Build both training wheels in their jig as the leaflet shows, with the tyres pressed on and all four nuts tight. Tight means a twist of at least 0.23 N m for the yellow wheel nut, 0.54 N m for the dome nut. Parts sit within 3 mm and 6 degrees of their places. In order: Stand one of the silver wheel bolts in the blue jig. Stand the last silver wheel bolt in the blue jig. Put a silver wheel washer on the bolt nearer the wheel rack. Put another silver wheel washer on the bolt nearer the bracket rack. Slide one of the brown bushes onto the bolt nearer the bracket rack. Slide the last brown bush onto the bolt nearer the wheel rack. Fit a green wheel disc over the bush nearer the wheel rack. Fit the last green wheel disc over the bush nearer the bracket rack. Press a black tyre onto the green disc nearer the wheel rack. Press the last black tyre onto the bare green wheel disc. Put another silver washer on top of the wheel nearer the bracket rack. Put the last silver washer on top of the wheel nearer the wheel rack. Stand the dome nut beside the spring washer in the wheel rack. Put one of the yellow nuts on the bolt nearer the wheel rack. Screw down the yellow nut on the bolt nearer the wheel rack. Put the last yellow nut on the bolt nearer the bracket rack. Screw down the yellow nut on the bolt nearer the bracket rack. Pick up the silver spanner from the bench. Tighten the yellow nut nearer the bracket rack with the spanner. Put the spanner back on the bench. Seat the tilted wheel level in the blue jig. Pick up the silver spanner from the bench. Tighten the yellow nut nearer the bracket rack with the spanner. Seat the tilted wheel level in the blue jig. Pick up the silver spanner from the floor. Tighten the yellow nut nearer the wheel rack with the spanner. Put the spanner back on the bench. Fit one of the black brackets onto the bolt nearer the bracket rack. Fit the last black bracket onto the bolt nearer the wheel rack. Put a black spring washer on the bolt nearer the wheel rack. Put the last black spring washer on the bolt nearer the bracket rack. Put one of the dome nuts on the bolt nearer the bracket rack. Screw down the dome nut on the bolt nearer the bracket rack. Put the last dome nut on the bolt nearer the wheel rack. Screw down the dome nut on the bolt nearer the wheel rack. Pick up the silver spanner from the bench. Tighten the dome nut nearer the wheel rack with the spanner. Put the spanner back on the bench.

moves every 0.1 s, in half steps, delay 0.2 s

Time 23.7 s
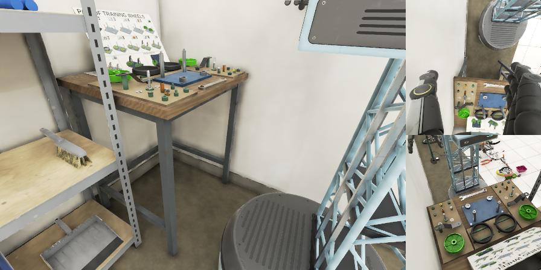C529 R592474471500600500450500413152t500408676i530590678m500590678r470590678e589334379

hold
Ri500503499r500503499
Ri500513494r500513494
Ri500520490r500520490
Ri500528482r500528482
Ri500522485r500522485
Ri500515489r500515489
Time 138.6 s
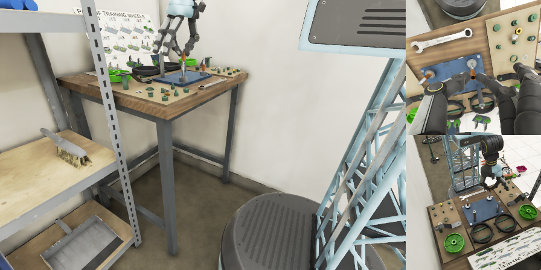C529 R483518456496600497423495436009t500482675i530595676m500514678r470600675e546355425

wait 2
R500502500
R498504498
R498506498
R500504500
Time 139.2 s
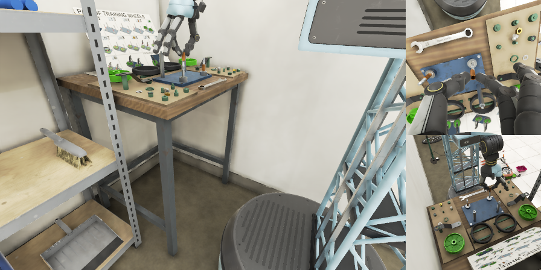C529 R483518455496600497423495436009t500482675i530595676m500514678r470600675e545356425

R500504500
R500504500
R500506500
R500506500
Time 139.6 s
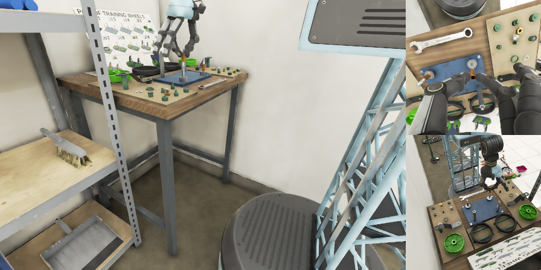C529 R482519455496600497423495436009t500482675i530595676m500514678r470600675e545356425

R500506502
R500506500
R502504500
R502504500
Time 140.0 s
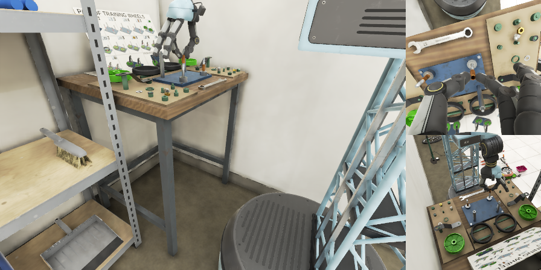C529 R482521456496600497423495436009t500482675i530595676m500514678r470600675e544357426

hold
hold
hold
R500506498
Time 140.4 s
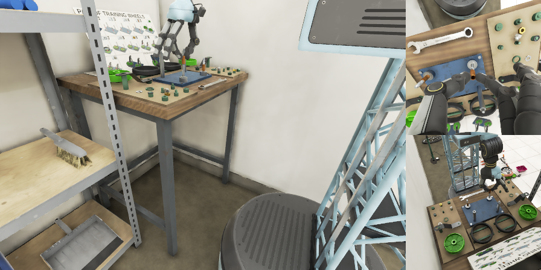C529 R483521456496600497423495436009t500482675i530595676m500514678r470600675e544357426

R498510498
R498514500
R500512500
R500512500
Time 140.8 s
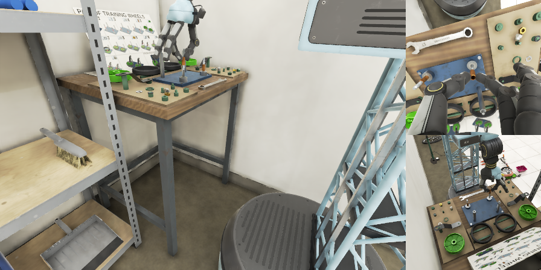C529 R482523455496600497423495436009t500482675i530595676m500514678r470600675e543358427

R500512500
R500512500
R500512500
R500508500
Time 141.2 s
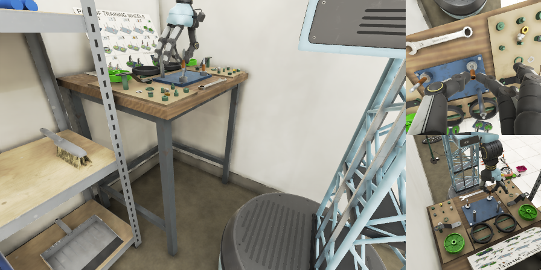C529 R482525455496600497423495436009t500482675i530595676m500514678r470600675e541359428

hold
hold
hold
Rt500504499m500493498
Rt500501500m500499500
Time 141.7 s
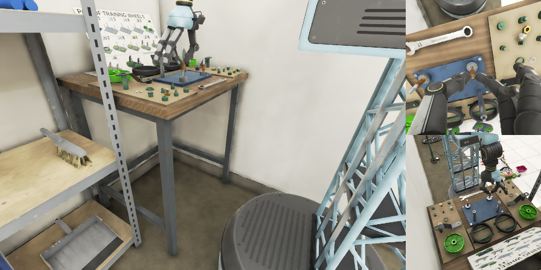C529 R482526455496600497423495436009t500482675i530595676m500514678r470600675e541360429

Rt500499500m500501500
hold
Rt500499499m500501499
Rt500499499
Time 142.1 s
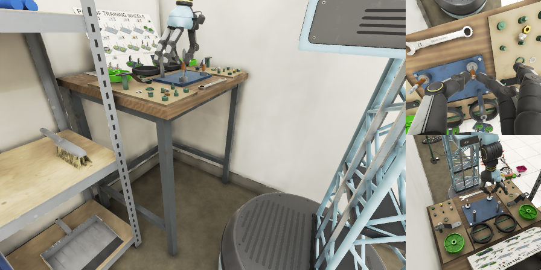C529 R482526455496600497423495436012t500481676i530595676m500516679r470600675e541360429

Rt500495500i500502499m500505500r500502499
Rt500490500i500515492m500509500r500513492
Rt500489500i500517491m500511500r500514491
Rt500492500i500517490r500513491
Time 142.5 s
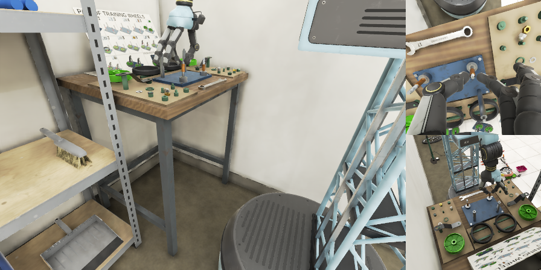C529 R482526455496600497423495436020t500477675i530598675m500520678r470603673e541360429

Ri500515489r500512491
Ri500513490r500511491
Ri500510492r500509493
Rr500505495
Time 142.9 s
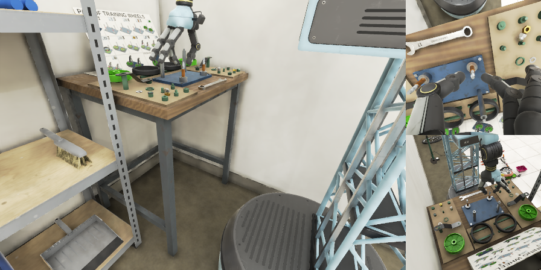C529 R482526455496600497423495436035t500469675i530619662m500528678r470619662e541360429

hold
Rr500501499
Ri500501499
Rt500500501
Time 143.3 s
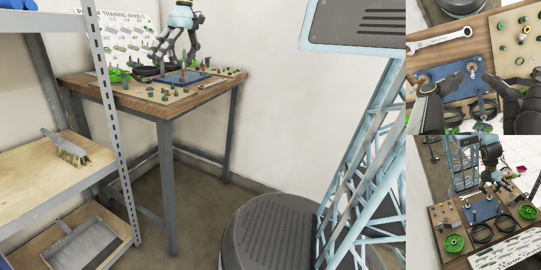C529 R482526455496600497423495436036t500469675i530624657m500528678r470625657e541360429

Rt500491504i500496504m500509503r500495504
Rt500472507i500485512m500524505r500485512
Rt500452503i500475517m500546503r500475517
Rt500447498i500476516m500546500r500474516
Rt500460494i500481510m500535496r500478511
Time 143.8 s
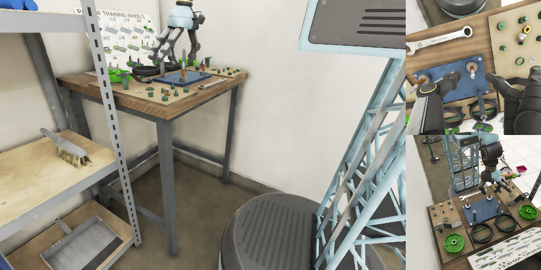C529 R482526455496600497423495436080t500447682i530612667m500550683r470612667e541360429

Rt500479495i500487506m500520496
Rt500490496m500512497
Rm500507498r500498501
R498494498
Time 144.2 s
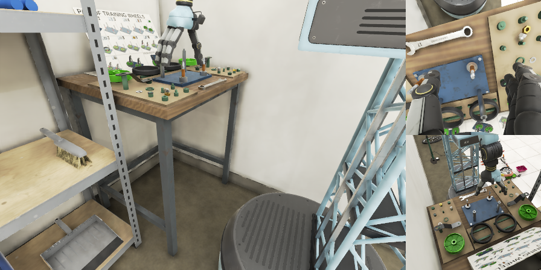C529 R482526455496600497423495436152t500410677i530592678m500587679r470591677e541360429

R493470496t500499499
R481444494t500502500i500498500m500499500r500497501
R455440491500502498500t500505500i500495500m500495500r500495500
R430456484503504495500t500506500i500494500m500494500r500493500
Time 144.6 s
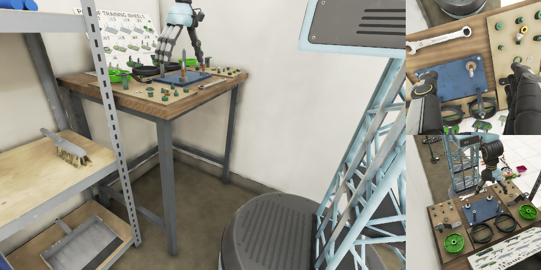C529 R481521455496600497423495436152t500408676i530590678m500590678r470590678e543357426

R414468481504504493500t500508500i500492500m500492500r500492500
R413470478503504495500t500509499i500491499m500491499r500496499
R418480483503504496500t500502499i500496499m500496499r500496499
R419496488502504498500t500501499i500497499m500497499r500496499
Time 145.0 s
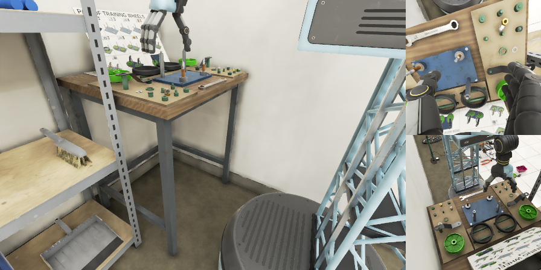C529 R465513451499600499422499438140t500417677i530580679m500580679r470581678e536357420

R418508490500504500500t500501500i500498500m500498500r500496500
R420506492t500503500i500496500m500496500r500496500
R420506492500502502500t500504500
R420510492502504500500i500499500m500499500
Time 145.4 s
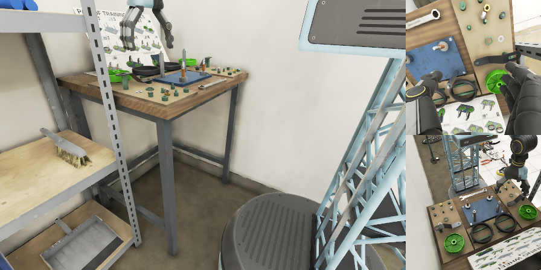C529 R449513449500600500420500440134t500419676i530576678m500576678r470577678e526363419

R424522495t500503501i500498501m500498501r500497501
R430536502t500499500i500499500m500500501r500499500
R433544509500500502500t500499500m500499500
R433546509t500503500i500498500m500498500r500499500
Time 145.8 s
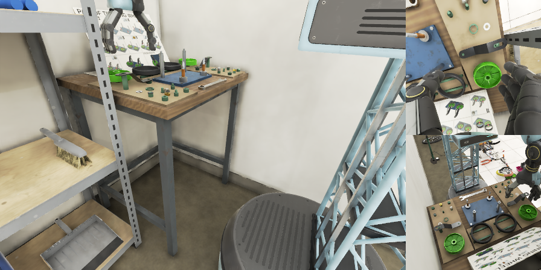C529 R433517448501600500419501442129t500422676i530574678m500574678r470574678e515371420

R433546507t500502499i500501500m500500499r500501500
R438542504m500501500
R459528502
Rm500501500
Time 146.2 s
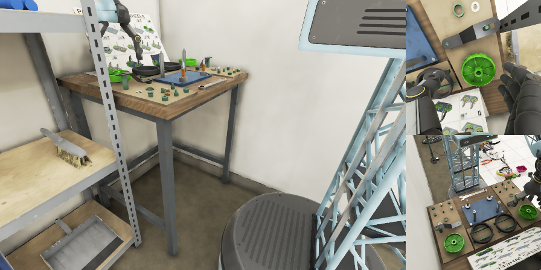C529 R420526449501600500419500442127t500424676i530574678m500574678r470574678e505383423

hold
hold
hold
R498534500t500501500r500499500
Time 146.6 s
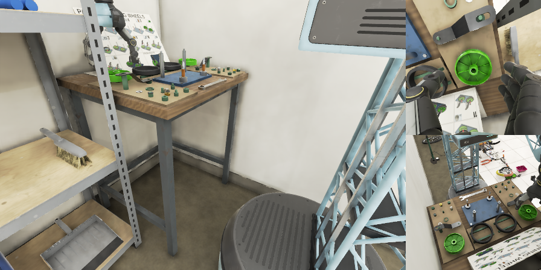C529 R418528449500600500419500442128t500423675i530574678m500574678r470574678e503385423

R498562502t500504501i500498500m500498500r500498500
R498570502t500502500i500499500m500499500
R500544502t500502500
R502520498t500505501i500498501m500498501r500497501
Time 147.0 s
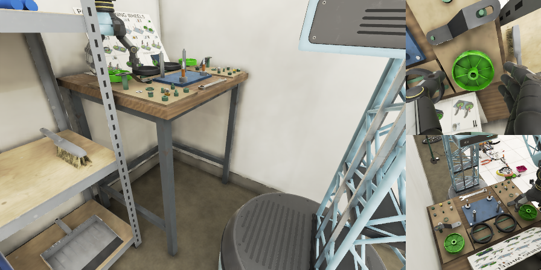C529 R417537450500600500419500441125t500425676i530573678m500573678r470573678e500390425

Rt500499500i500499500m500499500r500499500
R500502500t500503501i500498500m500498500r500497500
Rt500505501i500496500m500496500r500496500
Rt500499500i500500499m500500499r500501500
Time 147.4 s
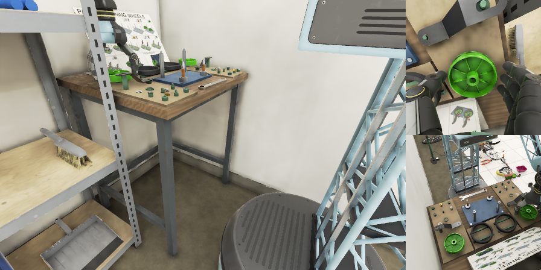C529 R417540450500600500419500441122t500427676i530572678m500572678r470571678e499392425

Rt500500499i500498500m500498500r500498500
Rt500503499i500496500m500496500r500495500
Rt500507499i500492500m500492500r500491500
Rt500510500i500489500m500489500r500489500
Rt500509500i500488500m500489500r500488500
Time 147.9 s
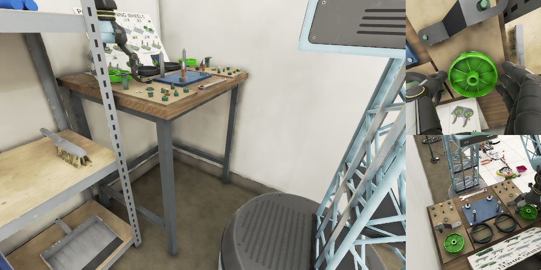C529 R417540450500600500419500441112t500431676i530567678m500567678r470565678e499392425

Rt500507500i500488500m500488500r500488500
Rt500494500i500488500m500501500r500490500
Rt500498500i500501500m500498500r500501500
Rt500505501i500502500m500497500r500502500
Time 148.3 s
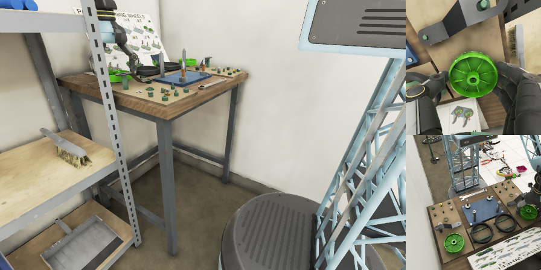C529 R417540450500600500419500441103t500435676i530553678m500561678r470553678e499392425

Rt500512501i500499500m500494500r500499500
Rm500494500r500497500
Rt500514500i500492500m500488500r500491500
Rm500486500
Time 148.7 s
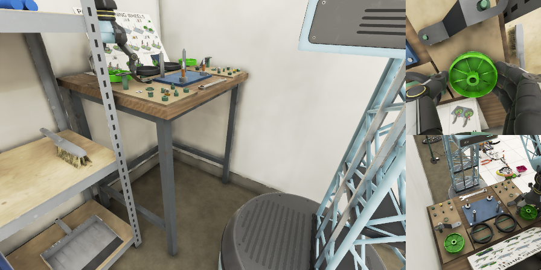C529 R417540450500600500419500441101t500436676i530553678m500560678r470553678e499392425

Rt500514500
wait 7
R500488500
R500476500
R500468500
R500468498
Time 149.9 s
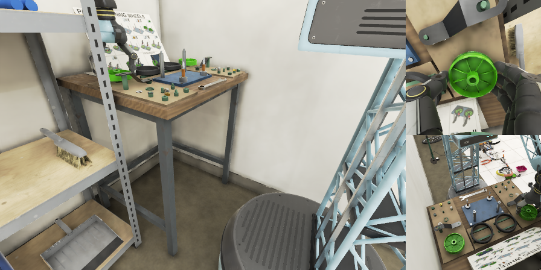C529 R417538450500600500419500441100t500436676i530553678m500560678r470552678e500391425

R502462498
R505454497
R505448497
R507448495
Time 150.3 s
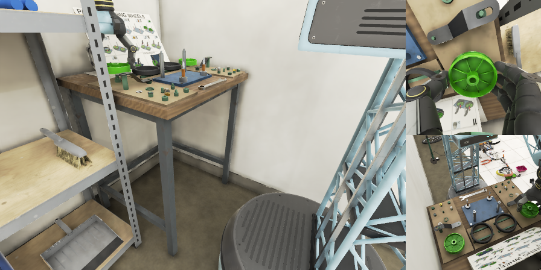C529 R418530449500600500419500441100t500436676i530553678m500560678r470552678e503386423

R529452496500496500500
R556452497500494500500
R572452498500492500500
R572454498498494498500
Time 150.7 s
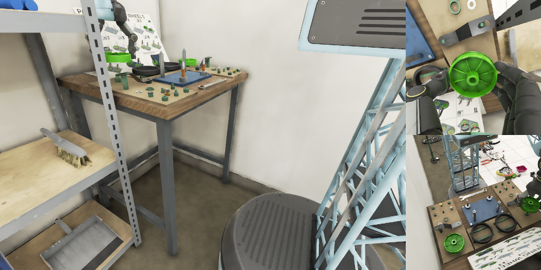C529 R424520448499600500420500440100t500436676i530553678m500560678r470552678e509377421

R576470499498494498500
R583486502498494498500
R591494506500492500500
R591494506500492500500
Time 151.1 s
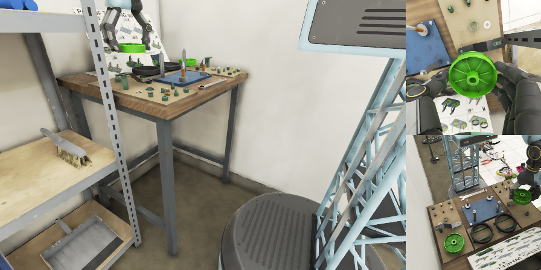C529 R439514448500600500423500436100t500436676i530553678m500560678r470552678e521367420

R589494504498494498500
R587496503498494498500
R580504508
R571508512500496500500
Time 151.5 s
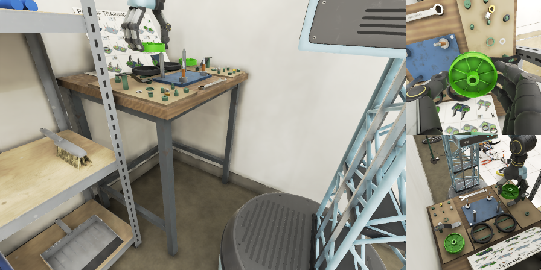C529 R457513449500600500427500432100t500436676i530553678m500560678r470552678e532360420

R566512515500496498500
R564512515500494498500
R566512517500494498500
R562512517500496500500
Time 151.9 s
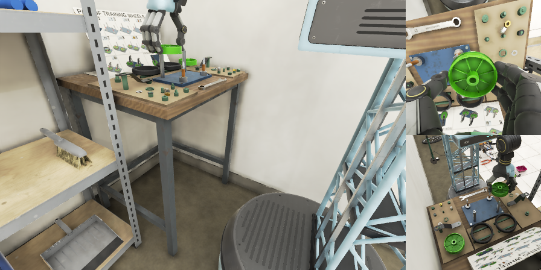C529 R471515452500600500429500430100t500436676i530552678m500560678r470552678e539357421

R545514511
R525516505
R513518505
R511516504
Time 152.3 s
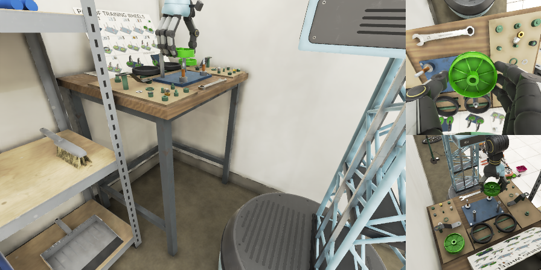C529 R481518455500600500430500428100t500436676i530552678m500560678r470552678e543356423

R510508502
R504502501
R500500500
hold
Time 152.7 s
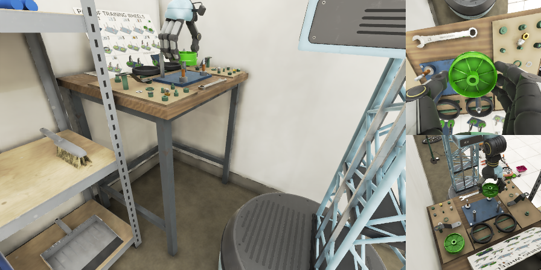C529 R482520455500600500430500428100t500436676i530552678m500560678r470552678e542357424

hold
hold
R500504500
R498510500
R498514500
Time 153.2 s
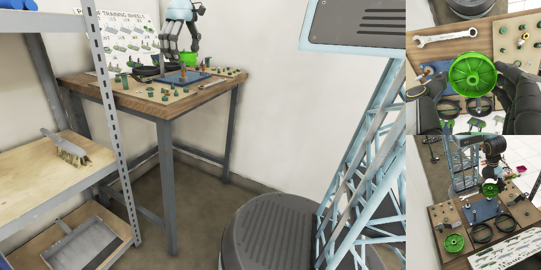C529 R482521455500600500430500429100t500436676i530552678m500560678r470552678e542357424

R500514500
R500514500500498500500
R500516500
R498516500
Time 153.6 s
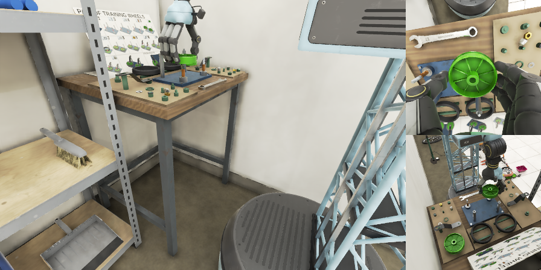C529 R482523455500600500430500428100t500436676i530552678m500560678r470552678e540358426

R500514500
R500514500
R500514500
R500510500
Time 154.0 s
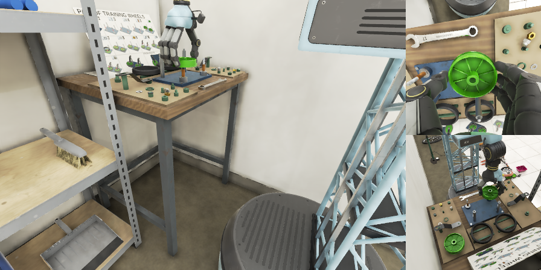C529 R482527455500600500431500428100t500436676i530552678m500560678r470552678e538360427

hold
hold
R500502500
R500506500
R500508498
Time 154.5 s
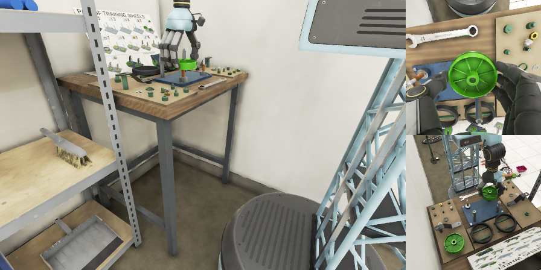C529 R482528455500600500431500428100t500436676i530552678m500560678r470552678e537361428

R500506498
R500506500
R502506500
hold
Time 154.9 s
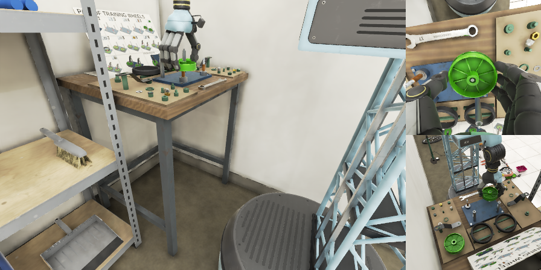C529 R482530455500600500431500428100t500436676i530552678m500560678r470552678e536362428

R500502500
hold
R500500500
hold
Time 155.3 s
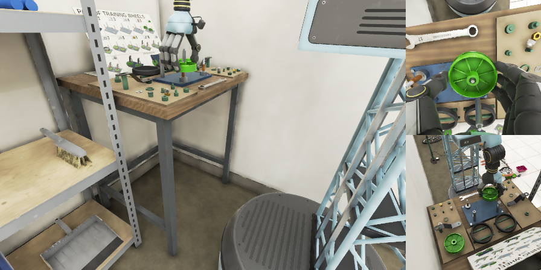C529 R482530455500600500431500428100t500436676i530552678m500560678r470552678e536362429

hold
hold
R500504500
R500508500
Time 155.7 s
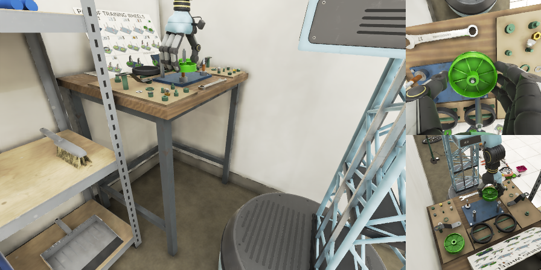C529 R482530455500600500431500428100t500436676i530552678m500560678r470552678e536362429

R500510500
R500510500
R500510500
R500512500
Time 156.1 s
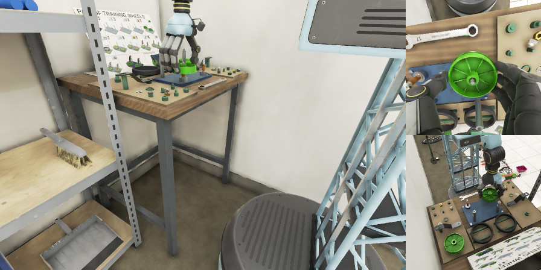C529 R482532455500600500431500428100t500436676i530552678m500560678r470552678e535363429

R500510500
R500510498
R500508500
R500508500
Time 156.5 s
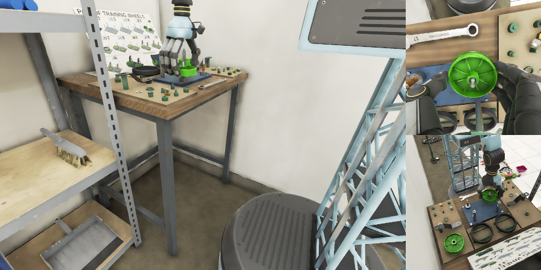C529 R482535455500600500431500428100t500436676i530552678m500560678r470552678e534365430

R500506500
R500506500
R500504500
hold
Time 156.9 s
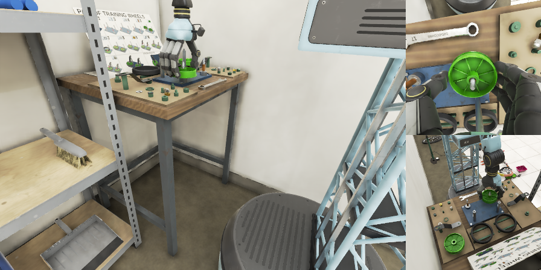C529 R482536455500600500431500428100t500436676i530552678m500560678r470552678e533366431

hold
Rt500510500i500496500m500490501r500495500
R500500500t500503500i500499500m500497500r500498500
Rt500499500i500501500m500501500r500501500
hold
Rt500499500i500501500m500501500r500501500
Ri500501500m500501500r500501500
Rt500497500i500504500m500503500r500504500
